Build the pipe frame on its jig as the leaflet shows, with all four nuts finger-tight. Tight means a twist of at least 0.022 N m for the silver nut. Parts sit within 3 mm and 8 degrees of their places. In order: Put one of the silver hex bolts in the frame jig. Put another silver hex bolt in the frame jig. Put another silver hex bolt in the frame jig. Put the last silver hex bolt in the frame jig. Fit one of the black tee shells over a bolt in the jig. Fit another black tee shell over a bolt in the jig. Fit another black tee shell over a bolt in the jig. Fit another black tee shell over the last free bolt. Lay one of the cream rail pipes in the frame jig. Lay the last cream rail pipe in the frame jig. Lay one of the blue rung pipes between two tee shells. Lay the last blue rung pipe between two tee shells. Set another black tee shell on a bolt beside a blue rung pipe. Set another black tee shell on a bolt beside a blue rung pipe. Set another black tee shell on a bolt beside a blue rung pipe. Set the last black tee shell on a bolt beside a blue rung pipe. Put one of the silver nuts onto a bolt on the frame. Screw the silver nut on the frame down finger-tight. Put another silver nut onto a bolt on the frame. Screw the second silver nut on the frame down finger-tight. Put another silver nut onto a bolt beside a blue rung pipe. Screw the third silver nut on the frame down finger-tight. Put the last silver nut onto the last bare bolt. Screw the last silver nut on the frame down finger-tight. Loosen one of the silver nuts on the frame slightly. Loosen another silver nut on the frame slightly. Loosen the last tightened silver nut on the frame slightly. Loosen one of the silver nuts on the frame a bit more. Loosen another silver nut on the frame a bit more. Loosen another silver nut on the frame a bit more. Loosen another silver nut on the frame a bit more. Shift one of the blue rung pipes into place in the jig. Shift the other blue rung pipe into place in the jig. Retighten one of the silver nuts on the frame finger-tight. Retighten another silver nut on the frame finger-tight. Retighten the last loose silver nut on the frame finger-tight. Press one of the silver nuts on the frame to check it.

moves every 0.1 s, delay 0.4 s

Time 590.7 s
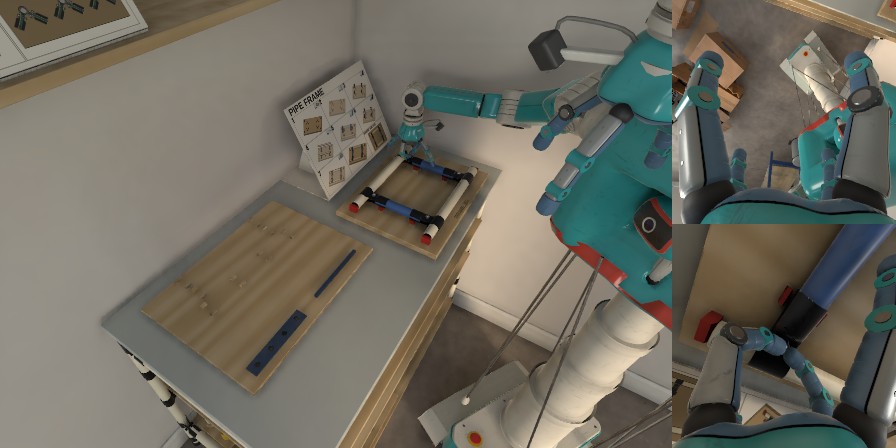C545 R558695527506600496443500418002t500493610i590500613m500509612r411500614e619633497 L562559322500600500453500588126t500573623i573500623m500427623r427500623e620539294

R500499501497458502500i494500503r506500503
R500499501498474501500i494500503r505500503
R501499501500491500500r505500502
Ri496500502
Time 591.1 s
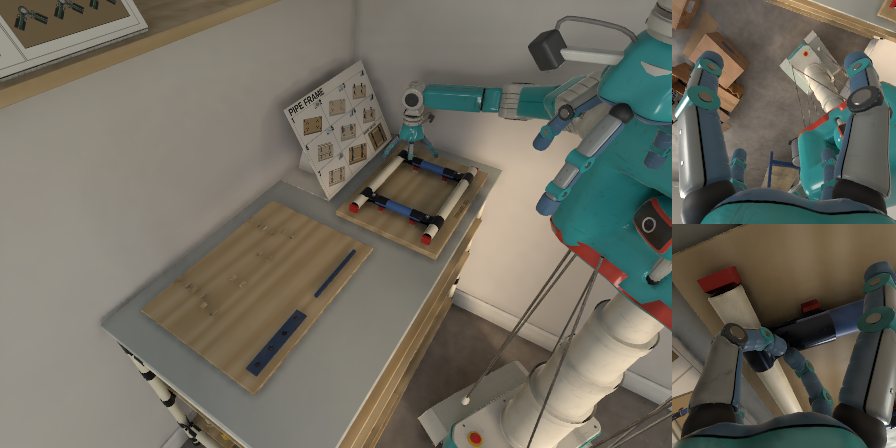C545 R558695527506600496499497400002t500493610i584500617m500509612r417500618e620630499 L562559322500600500453500588126t500573623i573500623m500427623r427500623e620539294

hold
Rt500512489m500479480
Rt500504497i501500500m500491495r499500500
Rt500499500i502500499m500501500
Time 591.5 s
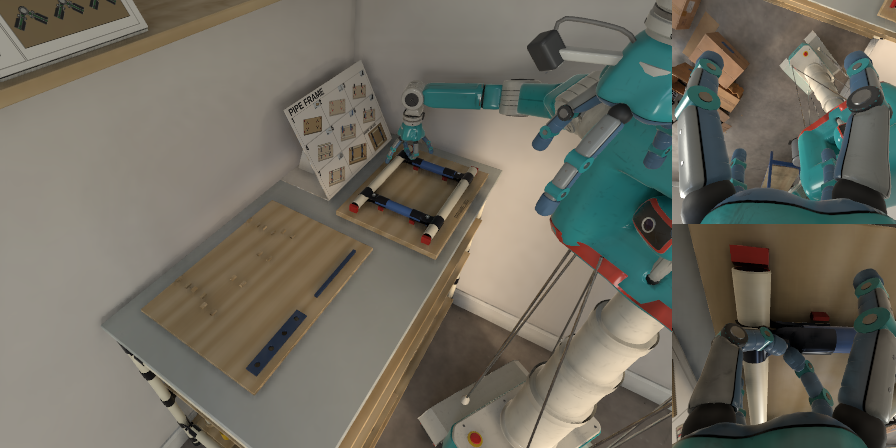C545 R558694527506600496530495405002t500493610i577500621m500509612r425500622e620627500 L562559322500600500453500588126t500573623i573500623m500427623r427500623e620539294

R501498501t500498500m500502500
R501498501500500500500t500496500m500504500
Rt500495500m500505500
Rt500495500i508500495m500506499r490500495
Ri513500492m500506499r488500493
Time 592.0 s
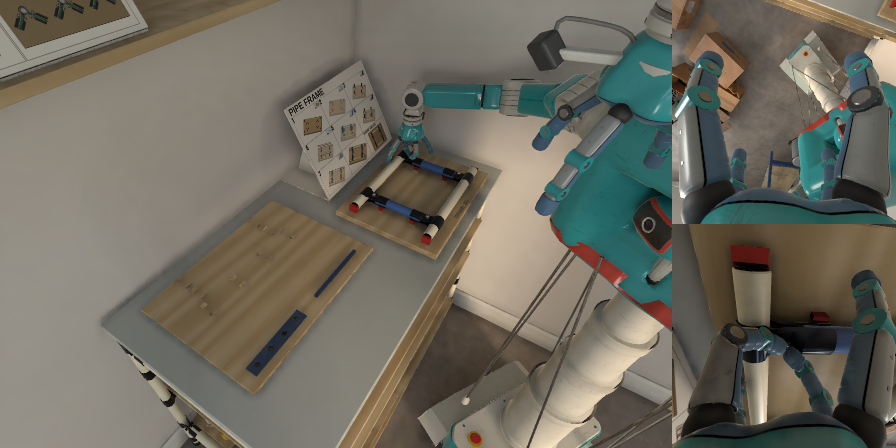C545 R558694527506600496530495405003t500493610i578500620m500509612r424500621e620627500 L562559322500600500453500588126t500573623i573500623m500427623r427500623e620539294

Rt500498501r486500491
Ri508500495r490500493
Ri505500496m500500501r491500493
R500493500501500501500i505500496m500498500
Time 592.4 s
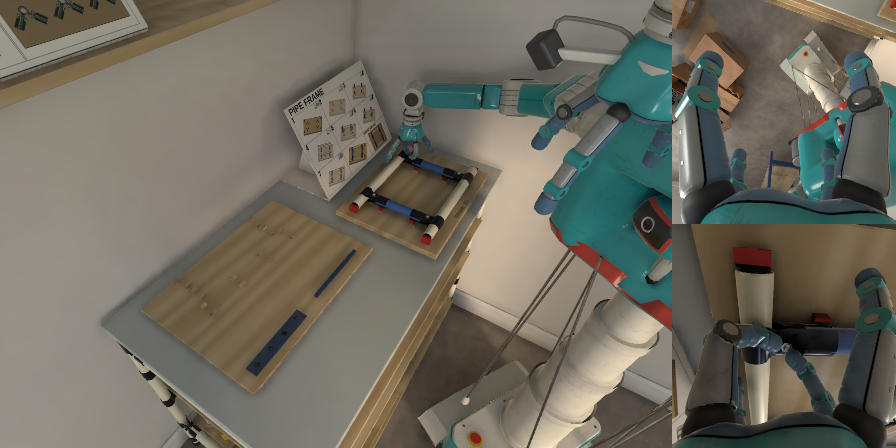C545 R558695527506600496531495405013t500487610i584500617m500513611r417500618e620627500 L562559322500600500453500588126t500573623i573500623m500427623r427500623e620539294

R500482499502500503500i504500497
R496475492502506503500
R488474480502517503500r499500499e504501500
R478478467501527501500e494508497
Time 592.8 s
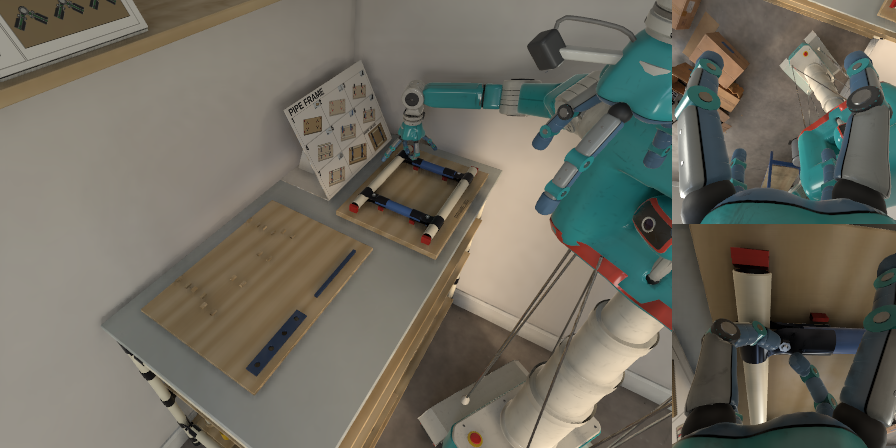C545 R558694527506600496530495405016t500486611i592500612m500516611r406500611e620627500 L562559322500600500453500588126t500573623i573500623m500427623r427500623e620539294

R471485456500535499500e482513494
R467492452500540498500e474517491
R467497450500542498500e468521488
R467500450500542498500e466515489
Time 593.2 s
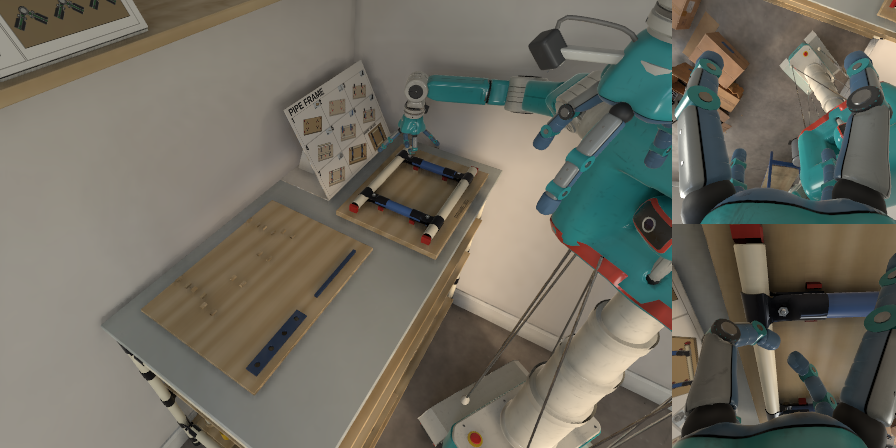C545 R553683519501600499507499400015t500486611i596500609m500514611r404500609e622627500 L562559322500600500453500588126t500573623i573500623m500427623r427500623e620539295

R467501450500542497500e465505492
R469505453500540497500e465504491
R472512458500536498500e469513484
R479516469500527499500
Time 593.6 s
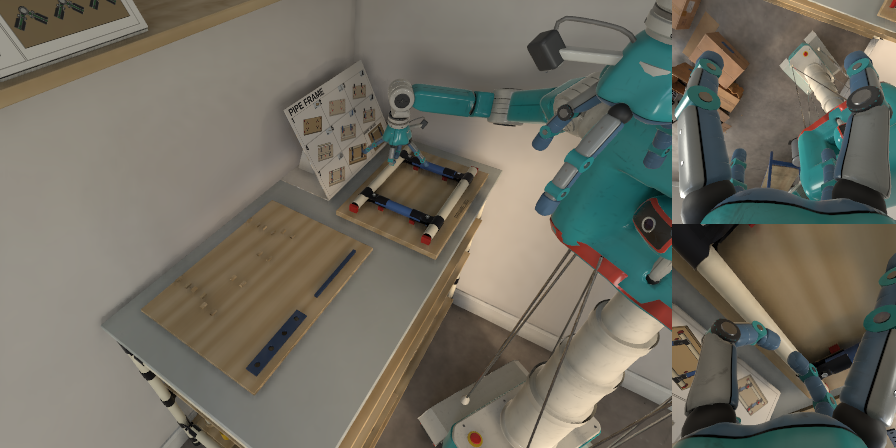C545 R539682496503600498448500414015t500486611i596500609m500514611r404500608e609634495 L562559322500600500453500588126t500573623i573500623m500427623r427500623e620539294

R490518484500515499500
R497514495
R500506499i501500499
hold
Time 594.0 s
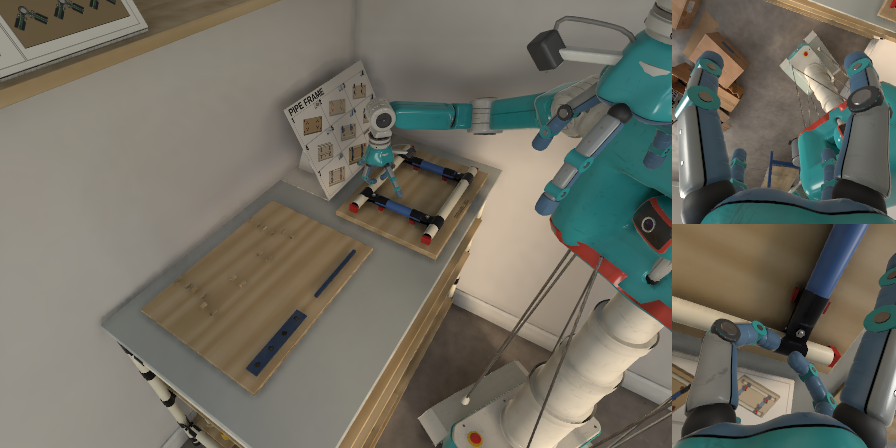C545 R527687478506600497412503452015t500486611i596500609m500514611r404500608e596639489 L562559322500600500453500588126t500573623i573500623m500427623r427500623e620539294

hold
hold
hold
hold
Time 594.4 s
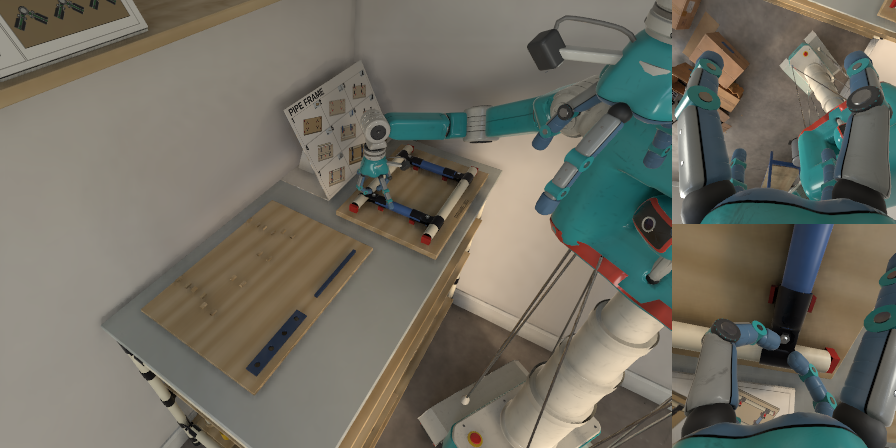C545 R526691476506600496410504456015t500486611i596500608m500514611r404500608e595641487 L562559322500600500453500588126t500573623i573500623m500427623r427500623e620539294

R501499501
hold
R501498500
R501498500
hold
R501502500
R501508499
R500509499
R500504500
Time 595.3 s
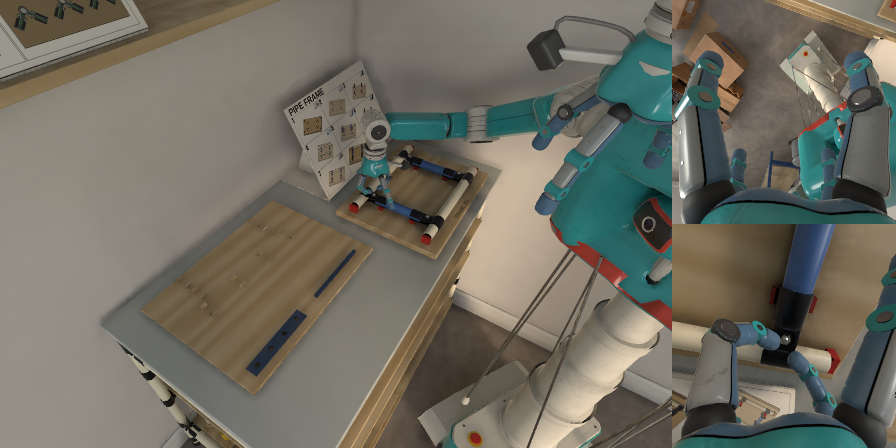C545 R526692477506600496410504456015t500486611i597500608m500514611r404500608e595641487 L562559322500600500453500588126t500573623i573500623m500427623r427500623e620539294

hold
hold
hold
Rt500505499m500495500
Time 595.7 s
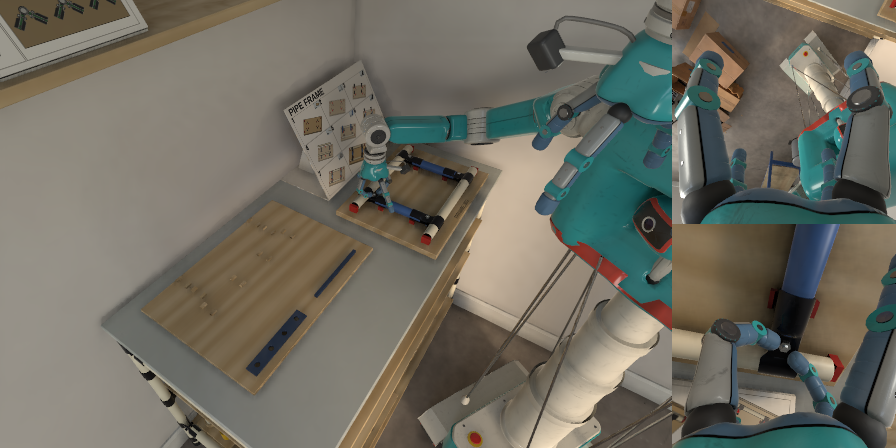C545 R526695476506600496410504456015t500486611i597500608m500514611r404500608e595642486 L562559322500600500453500588126t500573623i573500623m500427623r427500623e620539294

hold
Rt500505500m500495500
Rt500504500m500495500
Rt500504500m500499500
Rt500503497i499500501m500495496
R500500500500499500500i497500503m500494495r502500502
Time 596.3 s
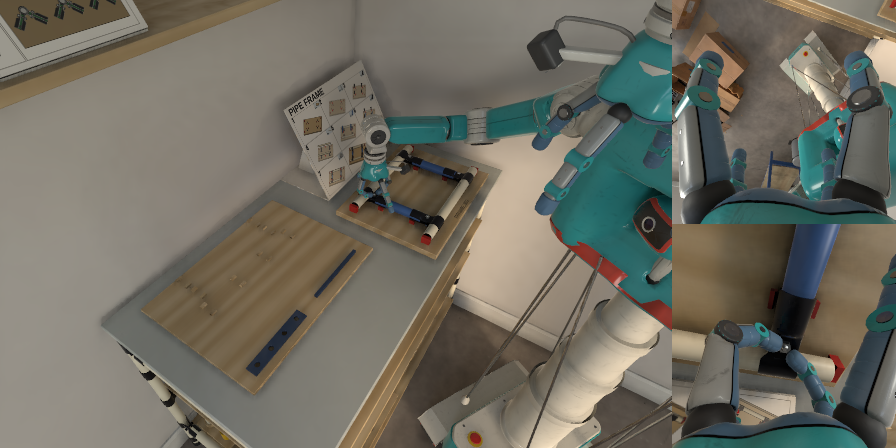C545 R526695476506600496410504456007t500490611i597500608m500511611r404500608e595642486 L562559322500600500453500588126t500573623i573500623m500427623r427500623e620539294

R500500500500498500500t500504496i496500504m500492495r504500503
R500499500500498500500t500505497r505500504
R500499500500498500500t500506496m500491495r504500504
R500499500499488501500
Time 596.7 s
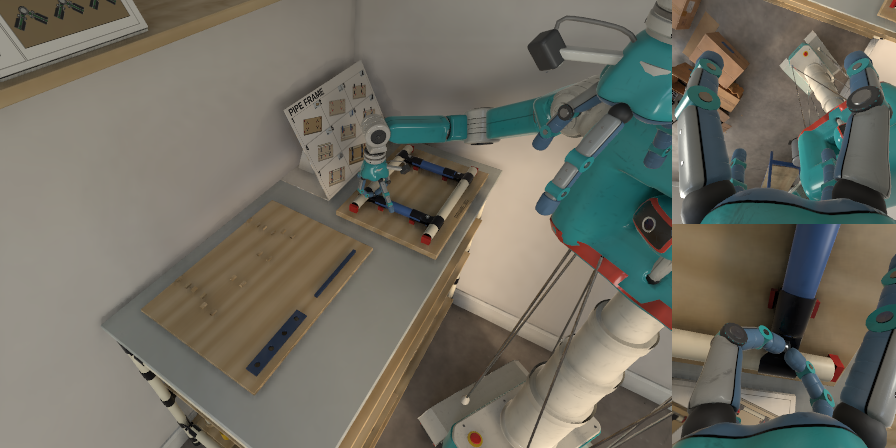C545 R526695476506600496411504455005t500492611i596500608m500510611r404500608e595642486 L562559322500600500453500588126t500573623i573500623m500427623r427500623e620539294

R500499500498471501500t500507495i499500501m500490493r503500502
R500499500498459502500
R500499500497455502500t500509494i499500501m500488492
R500499500497455502500i499500501r502500501
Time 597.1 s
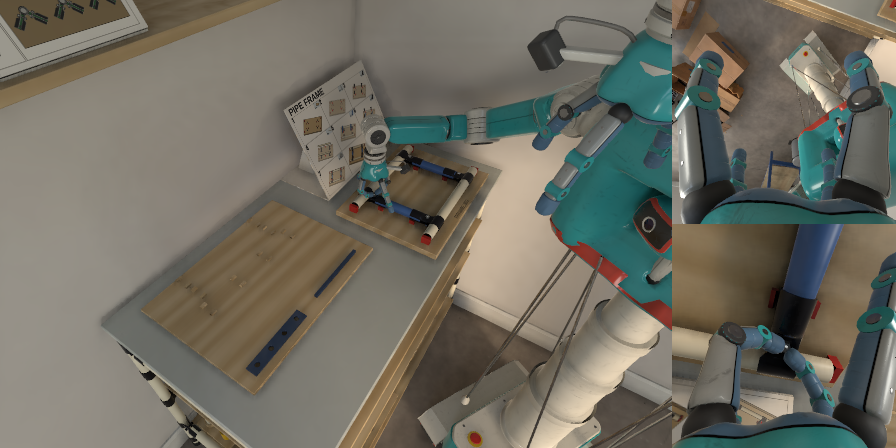C545 R526695476506600497413504451005t500491611i593500612m500510611r408500612e595641487 L562559322500600500453500588126t500573623i573500623m500427623r427500623e620539294

R500499500497456502500t500509493m500487490r502500502
R500499500498456502500t500510493i499500501m500486489r502500502
R500499499498455501500
R501499499497455501500t500511492i499500501m500484488
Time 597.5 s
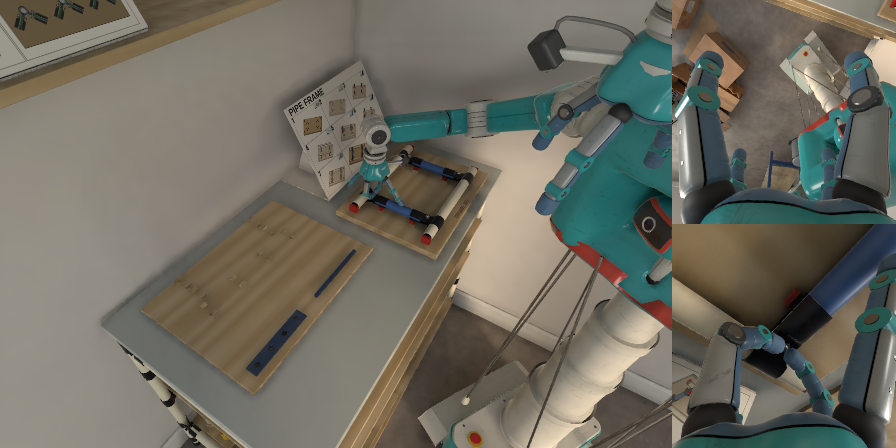C545 R526695476506600496457499410005t500491611i592500612m500510612r411500614e594635491 L562559322500600500453500588126t500573623i573500623m500427623r427500623e620539294

R501499500497455502500m500483487
R502499500498465501500t500512491i499500501m500483486e500496502
R503499501499484500500t500512490m500482485
R504500501500496500500
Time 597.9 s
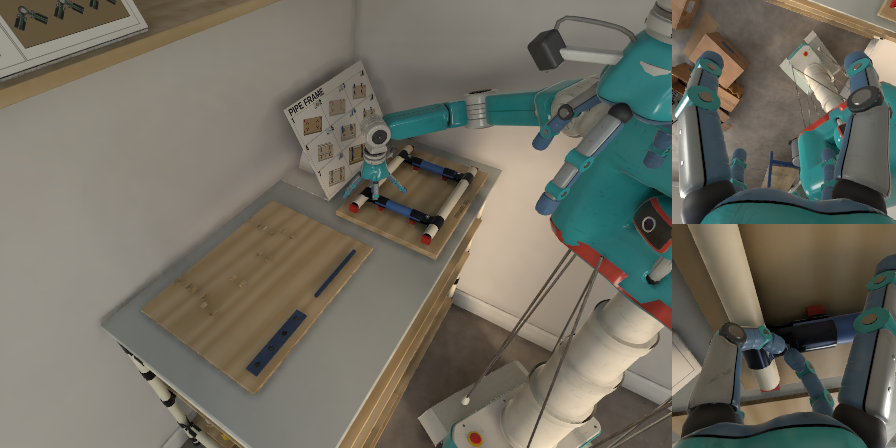C545 R526695476506600497523495403005t500492611i591500613m500510612r413500616e593630493 L562559322500600500453500588126t500573623i573500623m500427623r427500623e620539294

Rt500513488i498500501m500481483r501500501
hold
Rt500514488i499500501
R504499502t500507495i501500500m500490493
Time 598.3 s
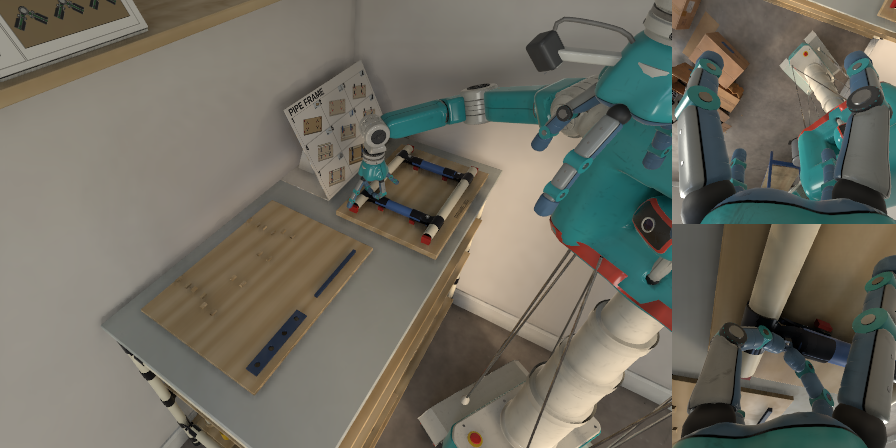C545 R525694476506600496559493419004t500492612i590500614m500509612r414500616e592629493 L562559322500600500453500588126t500573623i573500623m500427623r427500623e620539294

Rt500499500m500500501r499500499
R503499502t500498500m500502500r499500499
R503498502t500497500m500503500
Rt500495500m500505500
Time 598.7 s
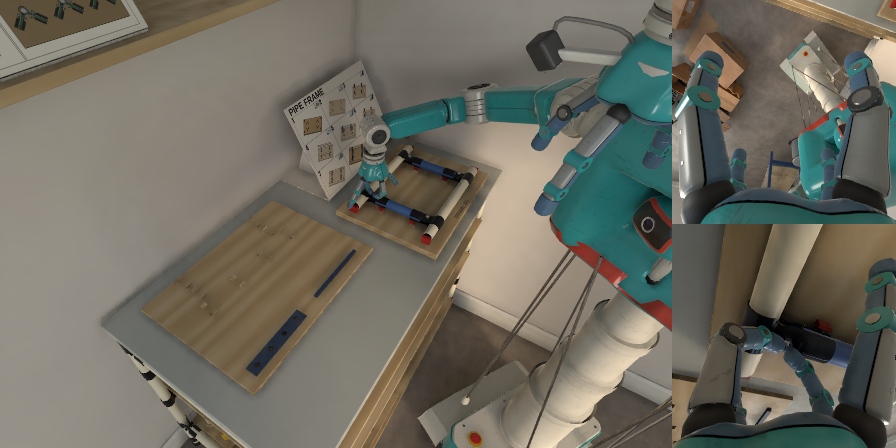C545 R525694476505600496559494420004t500492612i588500615m500509612r414500617e593629494 L562559322500600500453500588126t500573623i573500623m500427623r427500623e620539294

Rt500494500i504500497m500507500r494500496
Rt500494500m500507499r494500496
Rr490500492
Rt500495502i504500497m500507500r493500494
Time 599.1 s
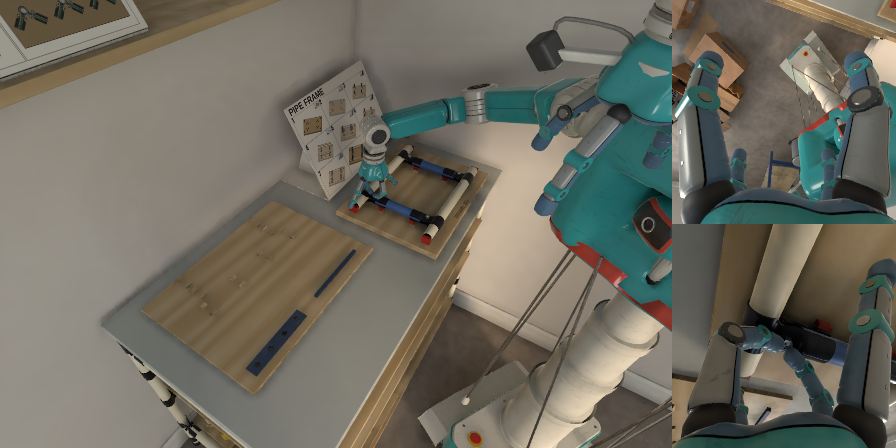C545 R525694476505600496559494420006t500490611i587500616m500510612r416500618e592629494 L562559322500600500453500588126t500573623i573500623m500427623r427500623e620539294

Rt500495503i504500497m500507500r494500495
Rt500495504
R505488500500501500500i503500497m500508501r495500496
R504477500502502503500t500496503i503500497m500502501r494500495
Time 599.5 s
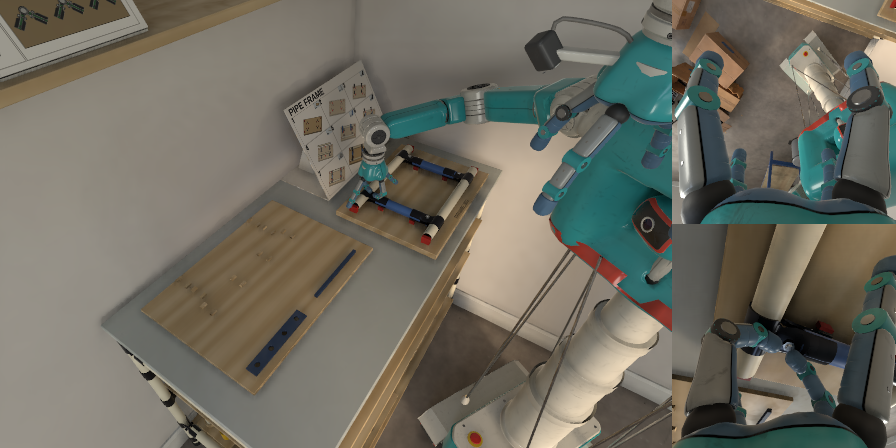C545 R525695476505600497559494420011t500487609i591500613m500512610r411500614e592629494 L561559322501600500453500588126t500573623i573500623m500427623r427500623e620539294

R509473495503512504500t500501500i503500497m500498501r497500497
R519476488503527504500t500503499m500496500r498500498
R528483482502540503500r499500499
R533489480501547502500e528516499
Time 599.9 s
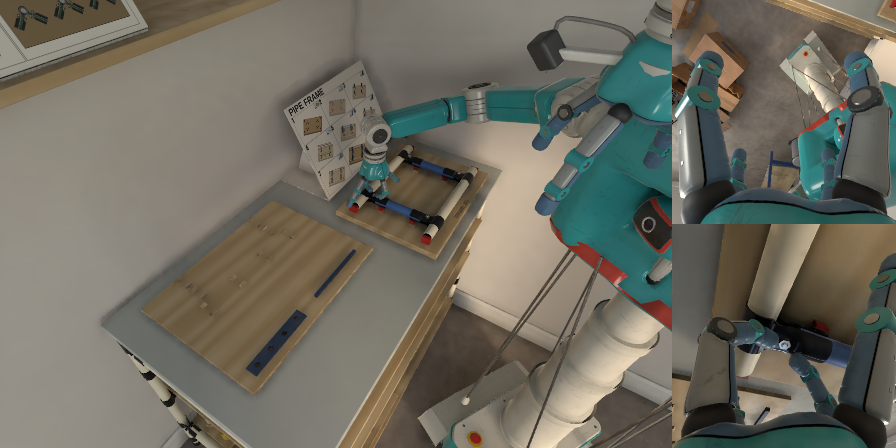C545 R526691476504600497559495419022t500483612i593500611m500518611r407500611e594627495 L562559322500600500453500588126t500573623i573500623m500427623r427500623e620539294

R534494479500550502500r497500497
R535497479499551502500
R535499478499551502500
R534501478499551502500r497500497e526520489
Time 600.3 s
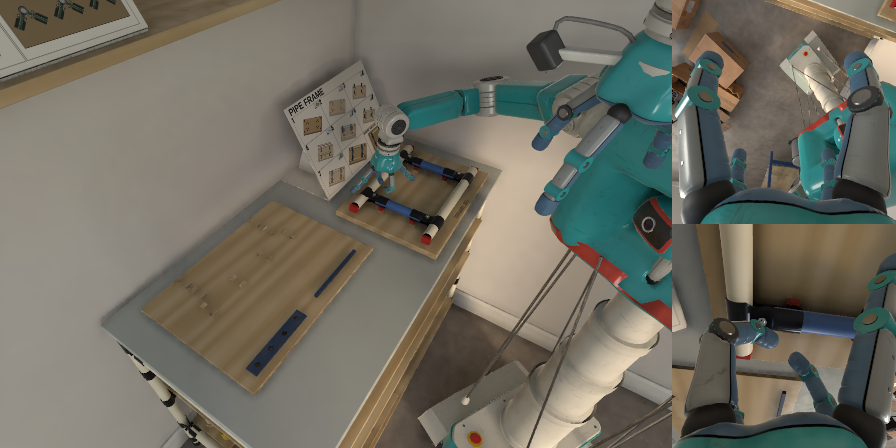C545 R535683471498600501517501402016t500485611i593500612m500515611r406500611e605629497 L562559322500600500453500588126t500573623i573500623m500427623r427500623e620539294

R533505479499549502500e523506497
R532509480499547503500e524504497
R524514485499535502500e519504497
R513519492499518501500e511503497
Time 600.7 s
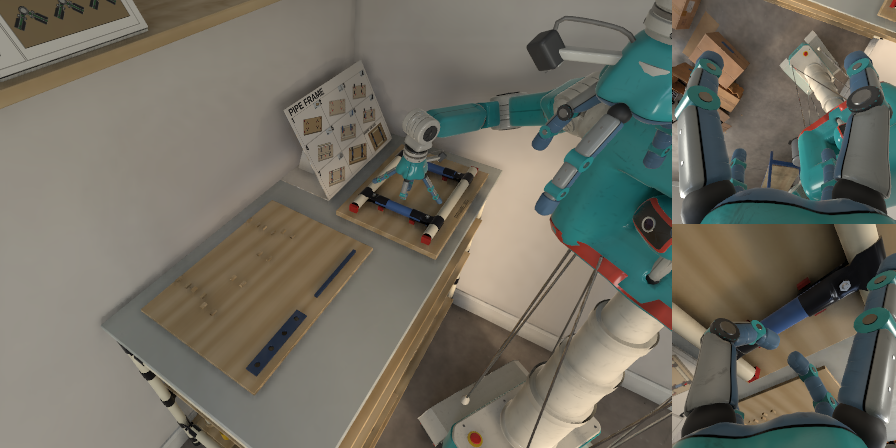C545 R549682462496600502452500412016t500485611i593500612m500514611r406500611e615636495 L562559322500600500453500588126t500573623i573500623m500427623r427500623e620539294

R504515497499506500500
hold
R500499500
hold
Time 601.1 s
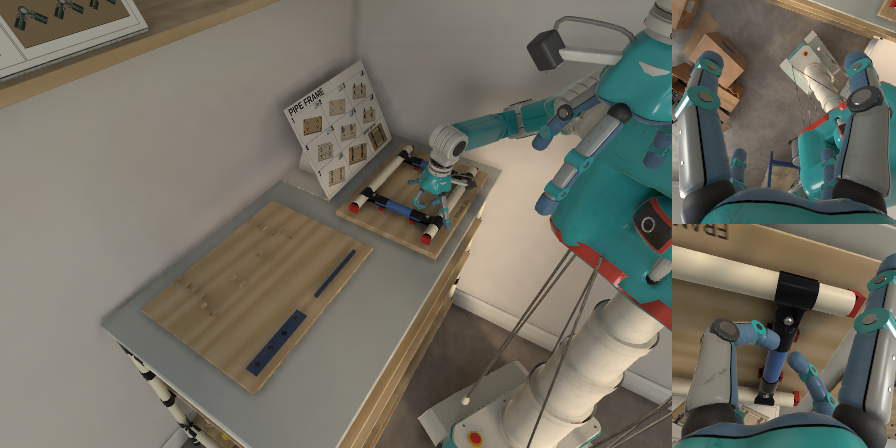C545 R563688454494600504407496463016t500485611i593500612m500514611r406500611e626640493 L562559322500600500453500588126t500573623i573500623m500427623r427500623e620539294

hold
R499502500500497500500
R498506500501494500500
R498508500501493500500
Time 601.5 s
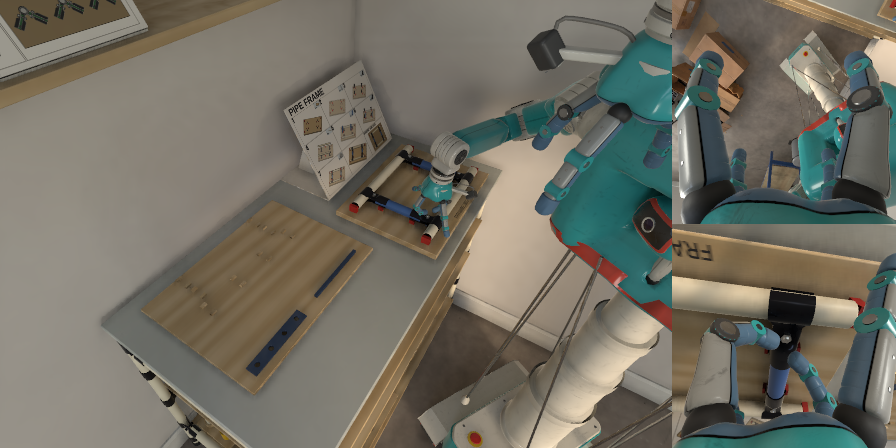C545 R563691454494600504406496465016t500485611i593500612m500514611r406500611e626640492 L562559322500600500453500588126t500573623i573500623m500427623r427500623e620539294

R499507500500495500500
R500504500
hold
hold
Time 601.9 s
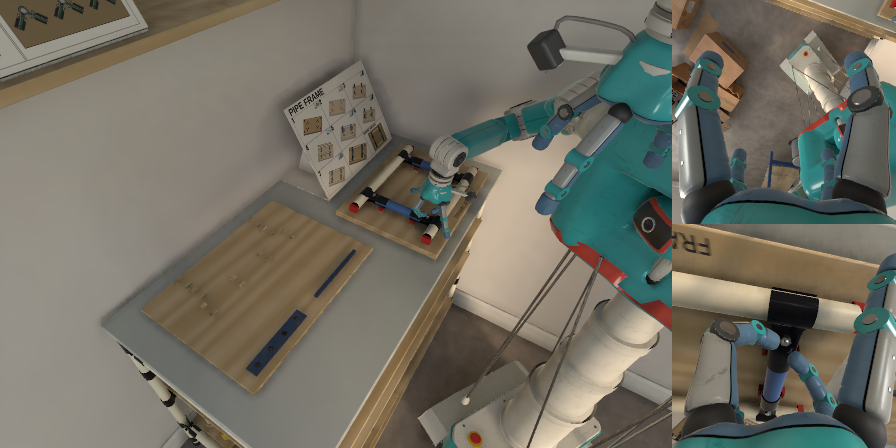C545 R562694454494600504409496459016t500485611i593500612m500514611r406500611e625640492 L562559322500600500453500588126t500573623i573500623m500427623r427500623e620539294

Rt500502500m500499501r498500498
Rt500505500m500496501
Rt500505500
Rt500505500m500495500
Rt500505500m500495500r497500497
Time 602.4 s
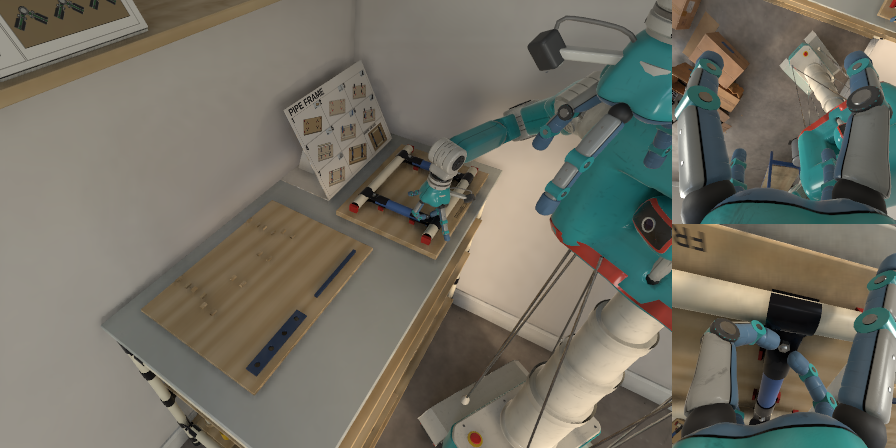C545 R562695453494600504410496457015t500486611i593500612m500514611r406500611e625640492 L562559322500600500453500588126t500573623i573500623m500427623r427500623e620539294

Rt500500499m500495500
Rt500504497i503500497m500494496r497500498
Ri502500498m500494495r498500499
Ri501500499r499500499
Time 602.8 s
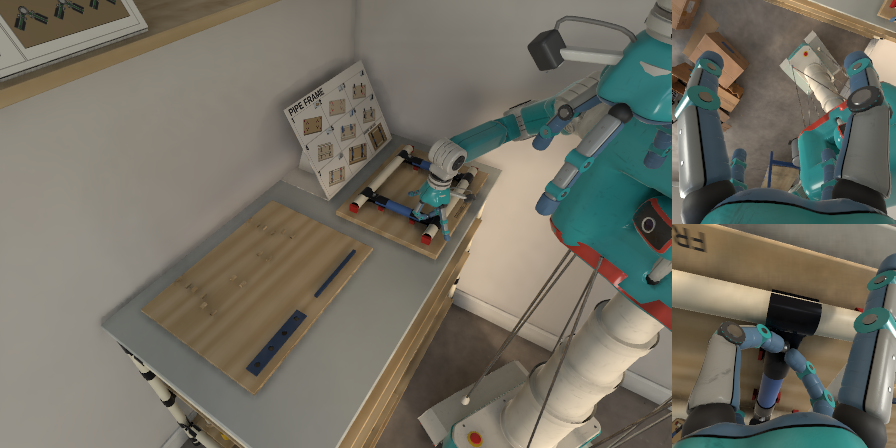C545 R562695453494600504410496457006t500491612i593500612m500510612r407500611e625640492 L562559322500600500453500588126t500573623i573500623m500427623r427500623e620539294

R500499500500499500500r501500501
R500499500500498500500t500505497i501500499m500493495
R500499500500498500500m500492494r501500500
R500499500500497500500
R500499500501485499500t500506496i501500499m500490493r501500501
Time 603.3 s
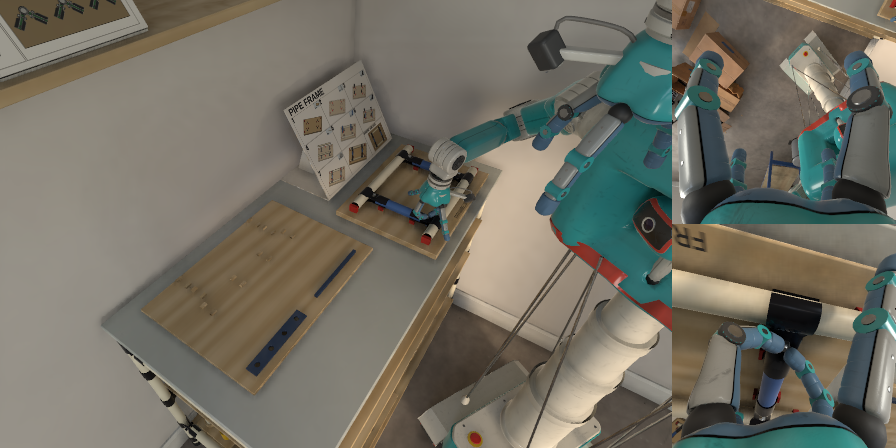C545 R562695453494600504410496457005t500491611i591500613m500510612r406500611e625640492 L562559322500600500453500588126t500573623i573500623m500427623r427500623e620539294

R500499500502468499500t500507495m500490492r504500503
R500500500502458499500m500489491
R500500500502455498500t500508494m500487490r503500502
R500500500502455498500t500509493i502500498r503500502
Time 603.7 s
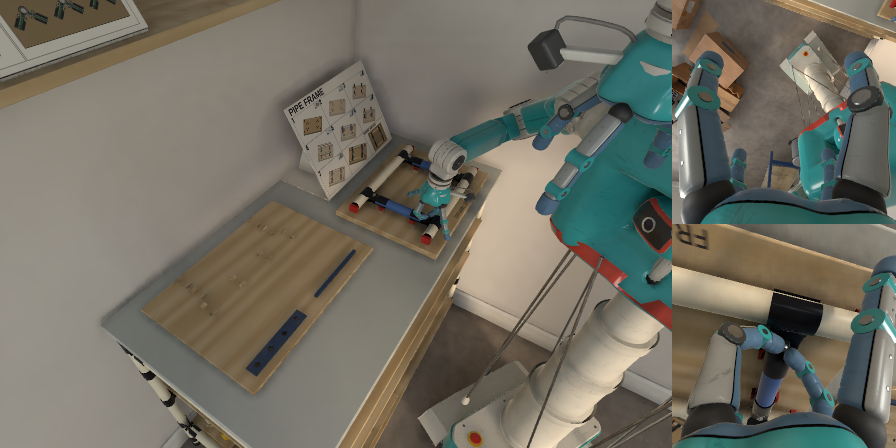C545 R562695453494600504413497452005t500491611i590500614m500510612r408500612e624638494 L562559322500600500453500588126t500573623i573500623m500427623r427500623e620539294

R499499500503455498500m500486489
R500499500503455498500e482476508
R500499500502455498500t500510492i502500498m500485488r503500502
R500499500502455498500
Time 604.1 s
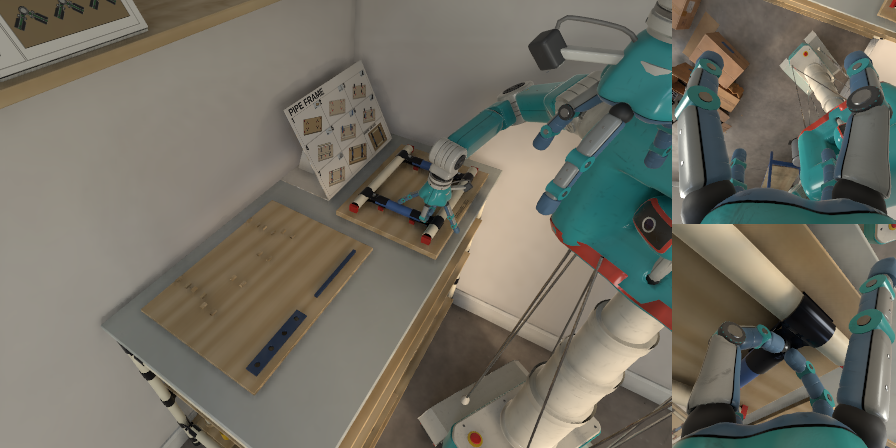C545 R562695453494600504458501409006t500491611i588500615m500510611r412500615e617626500 L562559322500600500453500588126t500573623i573500623m500427623r427500623e620539294

R500499500502456499500t500511492m500484487
R498499500502469499500
R497500500501486500500t500512490i503500498m500483486r502500501
Rt500512489i499500501m500491493r503500501
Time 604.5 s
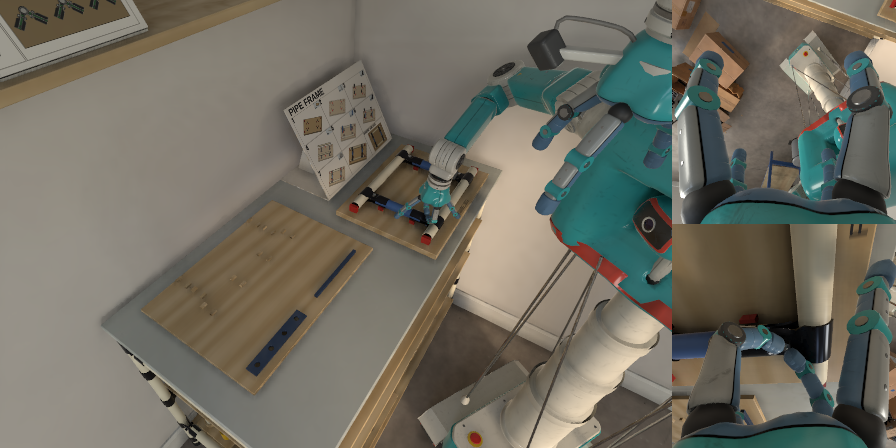C545 R562695453495600504524505403005t500491611i586500617m500509611r414500616e609615503 L562559322500600500453500588126t500573623i573500623m500427623r427500623e620539294

Rt500513489r503500501
Rm500491493r502500501
R497499498499499502500t500510491i498500501m500494495r498500499
R498499498499500502500t500503495i502500499m500502500r493500496
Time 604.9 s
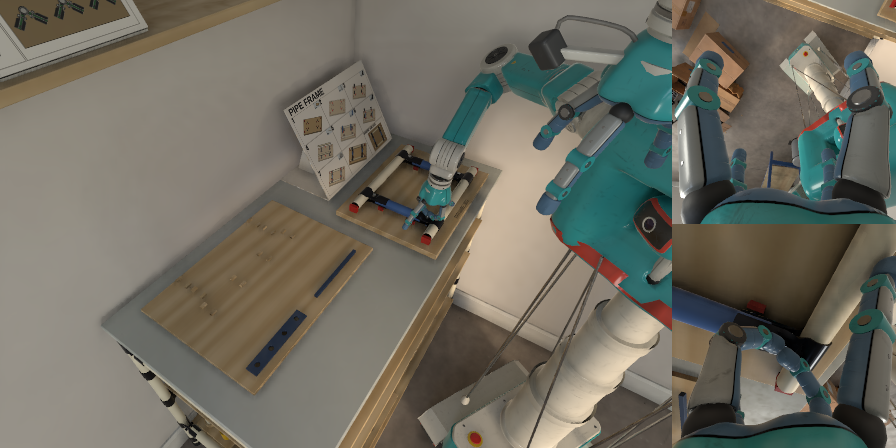C545 R563695454496600504556506418000t500491612i590500614m500501605r416500618e605610504 L562559322500600500453500588126t500573623i573500623m500427623r427500623e620539294

Rt500496499i503500498m500511505r490500493
R497498498t500494500i503500497m500513506r490500493
Rt500494500i503500497r492500494
Rt500494501i505500496m500509504
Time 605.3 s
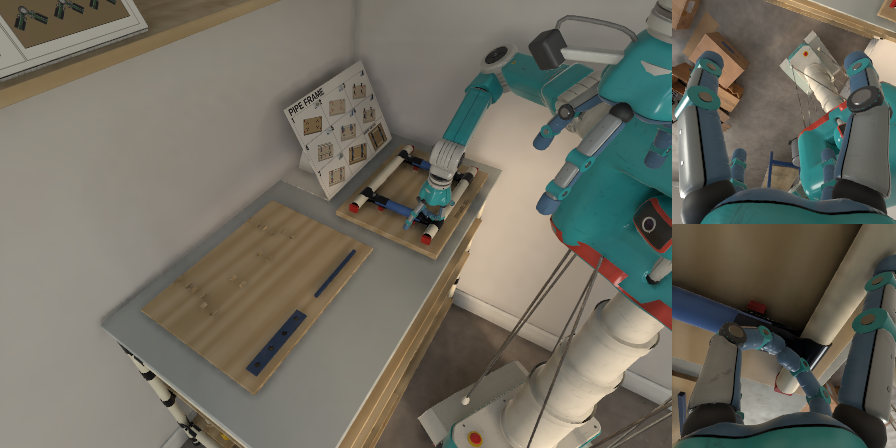C545 R563695454495600505556507417000t500492611i591500613m500502606r416500617e605610504 L562559322500600500453500588126t500573623i573500623m500427623r427500623e620539294

Rt500494500i504500497m500509504r496500497
Rt500494501m500509505
R495497501t500494501m500509505
R493491502500503501500t500494501i499500501m500510505
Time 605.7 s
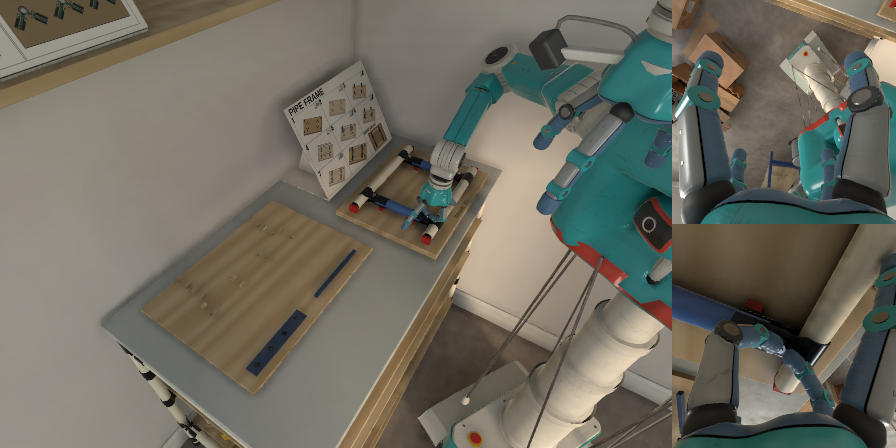C545 R563695453495600504556506418007t500488611i594500610m500509608r406500610e605610504 L562559322500600500453500588126t500573623i573500623m500427623r427500623e620539294

R490482504500507501500m500510506e501492502
R486476508499515499500m500505503e503491503
R484478512497523497500t500502500m500498499
R484483511497522497500m500496498
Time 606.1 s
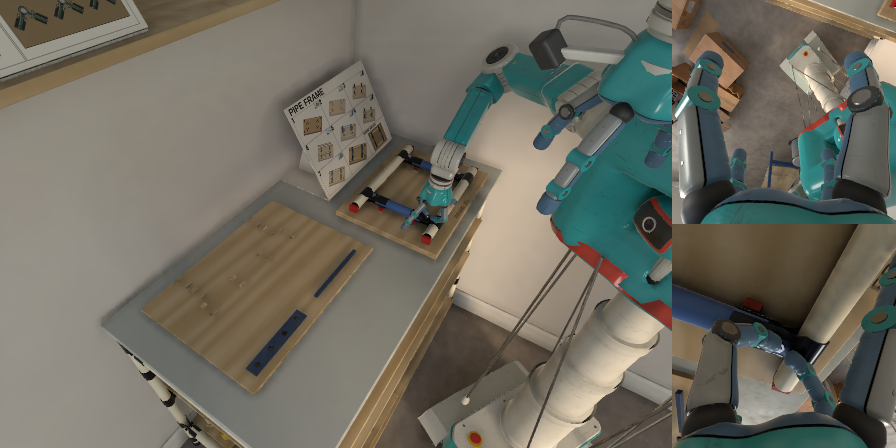C545 R563694453495600503555505417014t500486611i597500608m500514610r403500608e605609504 L562559322500600500453500588126t500573623i573500623m500427623r427500623e620539294

R488488508498517498500t500503500m500496498
R493492504499510499500t500502500
R498496502
hold
